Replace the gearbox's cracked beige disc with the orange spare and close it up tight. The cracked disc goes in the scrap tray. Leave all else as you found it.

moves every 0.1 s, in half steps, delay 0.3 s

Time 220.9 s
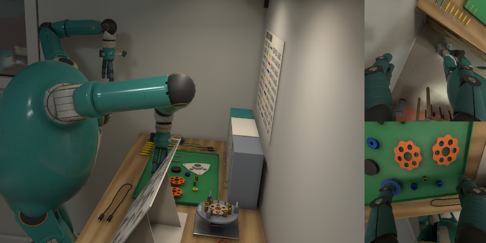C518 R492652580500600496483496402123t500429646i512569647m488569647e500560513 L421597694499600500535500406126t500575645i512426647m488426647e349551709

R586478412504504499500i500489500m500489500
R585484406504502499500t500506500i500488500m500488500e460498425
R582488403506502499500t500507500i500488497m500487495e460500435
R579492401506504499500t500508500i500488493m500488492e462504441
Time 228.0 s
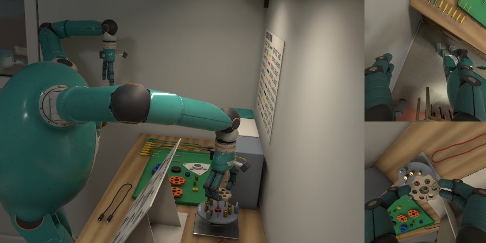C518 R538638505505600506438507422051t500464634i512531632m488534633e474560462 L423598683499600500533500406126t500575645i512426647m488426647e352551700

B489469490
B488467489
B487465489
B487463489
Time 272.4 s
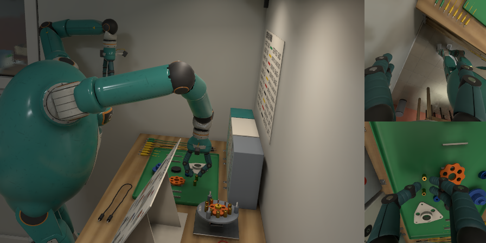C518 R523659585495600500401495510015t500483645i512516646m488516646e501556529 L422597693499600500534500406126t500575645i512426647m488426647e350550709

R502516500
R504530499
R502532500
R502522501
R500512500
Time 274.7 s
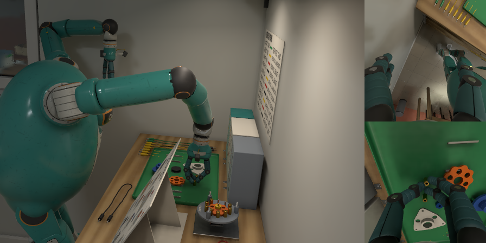C518 R523663585495600500401495510000t500491645i512513647m488504645e502558529 L422597693499600500534500406126t500575645i512426647m488426647e350550709

R518414430500570502500
R527428407500576502500
R533446391501580504500e464484404
R536464384501582504500e468508403
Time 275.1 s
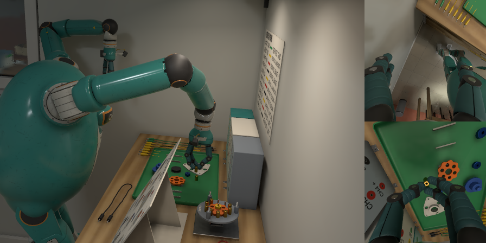C518 R525645579496600502409495541000t500491645i512512647m488504645e496546518 L422597693499600500534500406126t500575645i512426647m488426647e350550709

R539478380501584504500e468518409
R538494384501582506500e470520425
R536508386501578506500e474528436
R530526402499564504500
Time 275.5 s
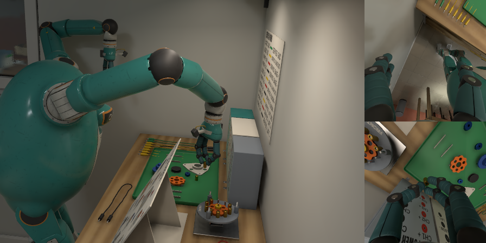C518 R532634555496600506449493586000t500491645i512512647m488504645e489546497 L422598693499600500534500406126t500575645i512426647m488426647e350551709

R522542429499546502500
R512548458500528502500
R504546483500512502500
R501532496500504500500
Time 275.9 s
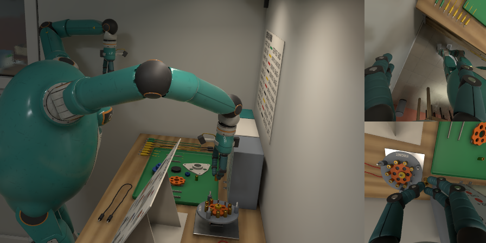C518 R539637532496600509500491600000t500491645i512512647m488504645e485552486 L422597693499600500534500406126t500575645i512426647m488426647e350550709

R500516500
hold
hold
hold
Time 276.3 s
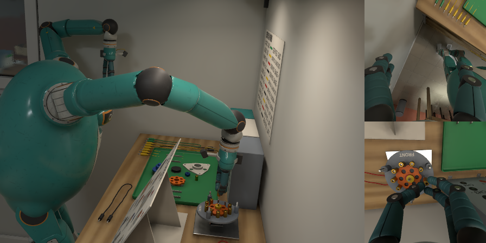C518 R540646528496599509510491599000t500491645i512512647m488504645e486554486 L422597693499600500534500406126t500575645i512426647m488426647e350550709

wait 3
R500508500
R501518498
R501524498
R501522498
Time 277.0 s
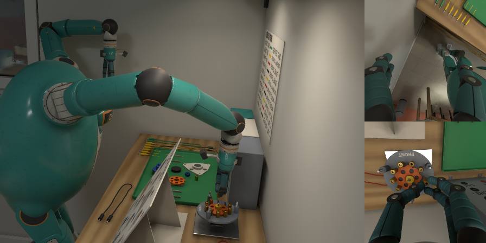C518 R540646528496600509510491599000t500491645i512512647m488504645e486555486 L422597693499600500534500406126t500575645i512426647m488426647e350550709

R500520500e503514497
R500518500e503518495
hold
R502502500500500498500
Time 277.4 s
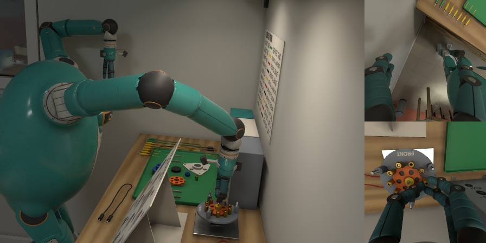C518 R541651528496600509510491599000t500491645i512512647m488504645e487557487 L422597693499600500534500406126t500575645i512426647m488426647e350550709

R500502500
hold
Rt500503498i500493497
Rt500501499i500498499
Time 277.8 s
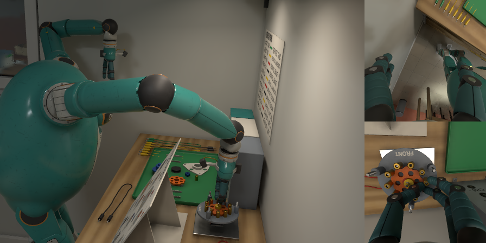C518 R540652528497600509509492599000t500491645i512512647m488504645e487558486 L422597693499600500534500406126t500575645i512426647m488426647e350550709

Rt500499500i500501500m500501500
Rt500498500i500502500m500503500
Rt500497500i500503500m500504500
Rt500496500i500504500m500505500
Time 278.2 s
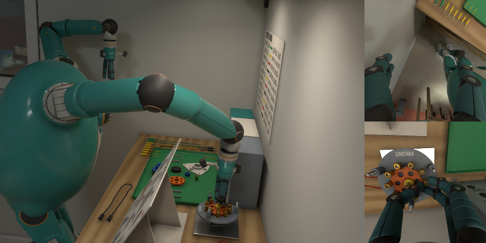C518 R540652528497600509509492599001t500490645i512513647m488504645e487558486 L422597693499600500534500406126t500575645i512426647m488426647e350550709

Rt500494500i500504499m500508501
Ri500501499
Rt500497500i500499499m500506501
hold
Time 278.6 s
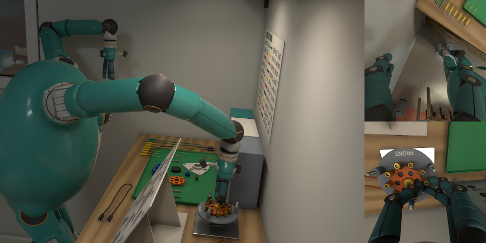C518 R541652528497600509509491599009t500486645i512517647m488509645e487558486 L422597693499600500534500406126t500575645i512426647m488426647e350550709

Rm500502501
hold
hold
hold
R500496500t500499500
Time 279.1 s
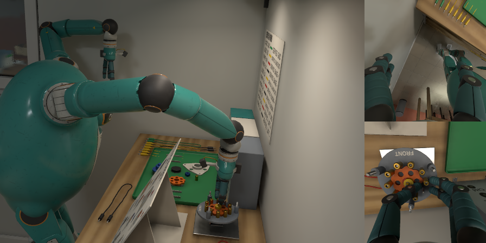C518 R541652528497600509509492599015t500484645i512516646m488515647e487558486 L422597693499600500534500406126t500575645i512426647m488426647e350550709

R500484500
R500468500
R497448503
R492434510
R487436530500496500500
R483450556498494500500
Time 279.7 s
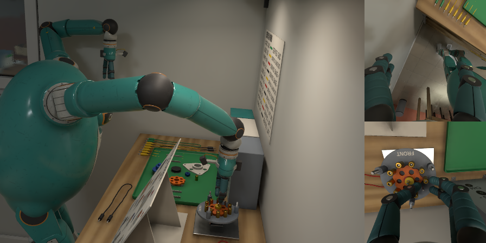C518 R540648528497600509509491599015t500483645i512516646m488515647e485556485 L422597693499600500534500406126t500575645i512426647m488426647e350550709

R479468585498492499500
R475482609498492499500e528476557
R474496622498490499500
R474510624498490499500
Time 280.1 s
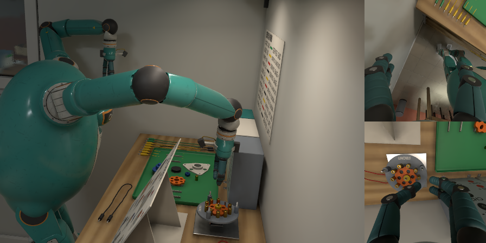C518 R537635537497600508506492599016t500483645i512516646m488515647e485551488 L422597693499600500534500406126t500575645i512426647m488426647e350550709

R476524623500490498500
R480534620500490498500
R481546616500490498500
R483558607499492496500
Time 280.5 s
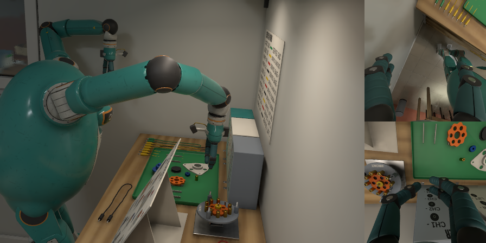C518 R531635563498600506499494600016t500483645i512516646m488515647e494549505 L422597693499600500534500406126t500575645i512426647m488426647e350550709

R484570588500492498500
R490572568500492498500e518536576
R495562540
R498546517500498498500
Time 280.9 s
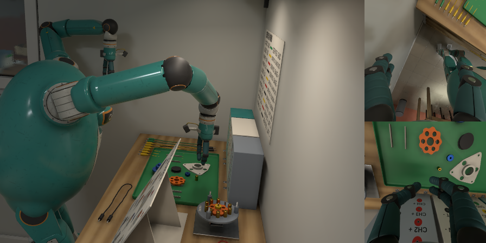C518 R527647587499600505492495600016t500483645i512516646m488515647e500555526 L422597693499600500534500406126t500575645i512426647m488426647e350550709

R499522504
hold
hold
hold
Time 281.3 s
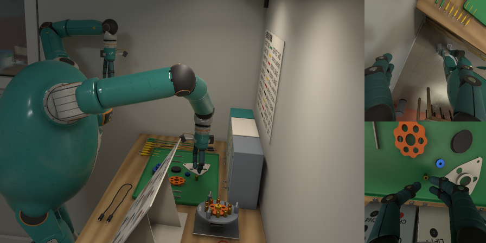C518 R526659595499600504489496599016t500483645i512516646m488515647e502560534 L422597693499600500534500406126t500575645i512426647m488426647e350551709

R502502500
hold
R500500500
hold
hold
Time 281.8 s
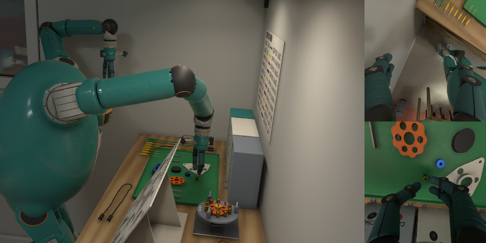C518 R526659595500600504489496599016t500483645i512516646m488515647e502560534 L422597693499600500534500406126t500575645i512426647m488426647e350551709

hold
R500516500
R500532502
R500532502
R500522502
R500512500
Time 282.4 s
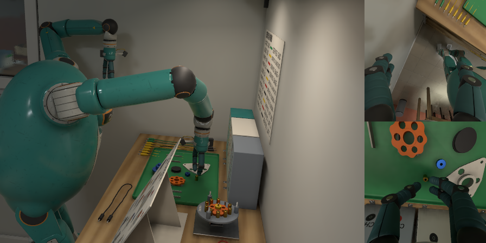C518 R526663595500600504489496599016t500483645i512516646m488515647e503562535 L422597693499600500534500406126t500575645i512426647m488426647e350551709

hold
hold
Rt500504500i500496500m500496500
Ri500495500m500495500
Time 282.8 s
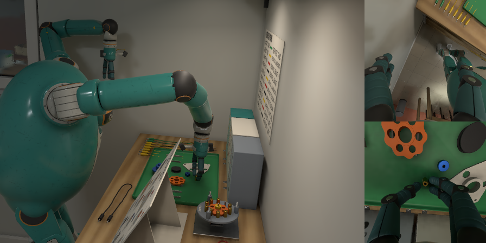C518 R526665595500600504489496599016t500483645i512516646m488515647e503564535 L422597693499600500534500406126t500575645i512426647m488426647e350551709

Rt500504500m500495500
Rt500504500i500495500m500495500
Rt500504500i500495500m500495500
Rt500499500i500499500m500495500
Rt500501499i500498499m500499499
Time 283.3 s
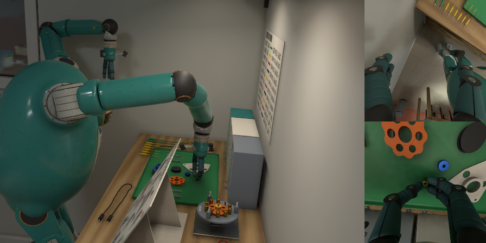C518 R526665595500600504489496599007t500487645i512512647m488510647e503564535 L422597693499600500534500406126t500575645i512426647m488426647e350551709

Rt500504498i500496498m500498498
R500496498t500508497i500494498m500497498
R497476497500502500500i500495498
R496450491502504500500t500506498i500494498
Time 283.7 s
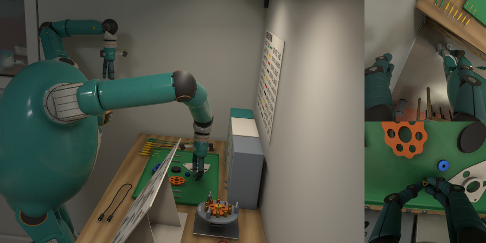C518 R526665595500600504489496599004t500488645i512511647m488507646e503564535 L422597693499600500534500406126t500575645i512426647m488426647e350551709

R491432469502512501500
R490428443502520501500t500504499i500493497
R497434412500526502500
R505444392500528502500
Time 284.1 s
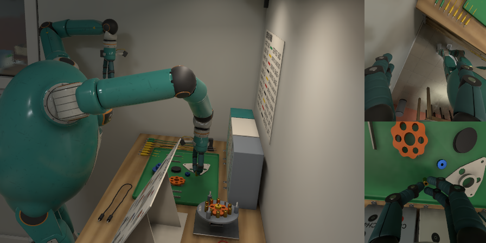C518 R525656592500600505493495600001t500490645i512511647m488504645e501557530 L422597693499600500534500406126t500575645i512426647m488426647e350551709

R511456382502530501500
R516468379503530503500
R522478379503530503500e458494409
R528482378500530502500
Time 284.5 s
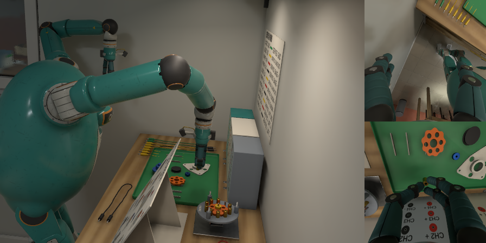C518 R526643570501600507514493599001t500490645i512511647m488504645e495549508 L422597693499600500534500406126t500575645i512426647m488426647e350551709

R535488380500530502500
R540494383503530503500
R543502399503528503500
R548510418500524502500
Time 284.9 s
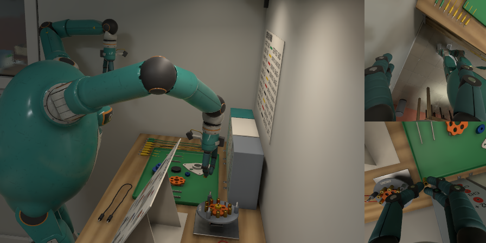C518 R532639544501600508536492593001t500490645i512511647m488504645e485549489 L422597693499600500534500406126t500575645i512426647m488426647e350551709

R548514453500516500500
R543518481500510500500
R526526496
R510530500
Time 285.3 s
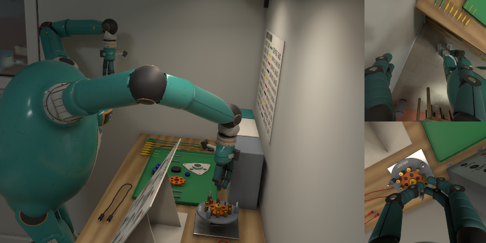C518 R542641526500599510552491585001t500490645i512511647m488504645e483553483 L422597693499600500534500406126t500575645i512426647m488426647e350551709

R502520501
hold
hold
hold
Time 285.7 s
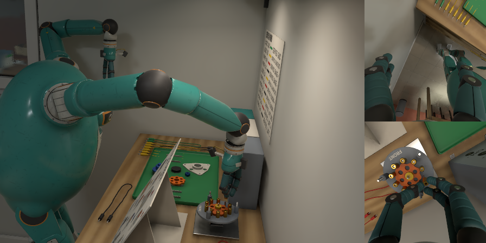C518 R546646525500600510554491584001t500490645i512511647m488504645e486556486 L422597693499600500534500406126t500575645i512426647m488426647e350551709

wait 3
R500508498
R499518496500502500500
R499522496
R500522498
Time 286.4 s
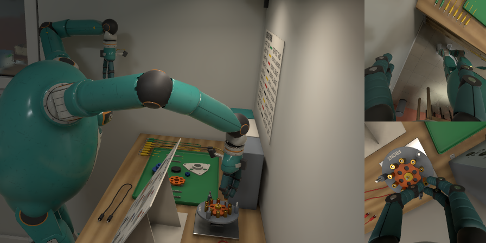C518 R546647525501600510554491584001t500490645i512511647m488504645e486556486 L422597693499600500534500406126t500575645i512426647m488426647e350551709

R500520500
R500518500e506500509
hold
R502504500
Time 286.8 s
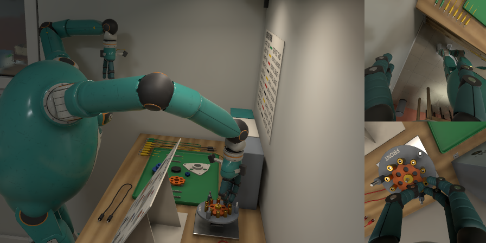C518 R545651525501600510554491583001t500490645i512511647m488504645e487558487 L422597693499600500534500406126t500575645i512426647m488426647e350551709

hold
hold
Rt500504498i500495498
Rt500501500i500498500
